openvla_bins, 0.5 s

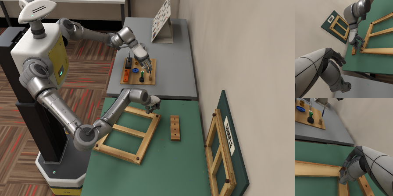R 27 77 1464, 0 72 69, 73 -48 49, 1, tips 18 38 122, 19 64 124, 7 48 70, -11 45 63. L -15 -190 1528, 30 65 70, -58 -46 67, 63, tips 12 -11 134, 26 -91 136, 7 -90 135, -11 -43 71. Base. Camera 1137, 1 -72 -69

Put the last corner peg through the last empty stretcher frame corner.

41 101 155 128 118 119 1 128 128 128 128 128 128 128 128 128 128 128 128 128 128 128 128 128 128 156 128 128 128 128 128 128 128 128 128 128 128 128 128 128 128
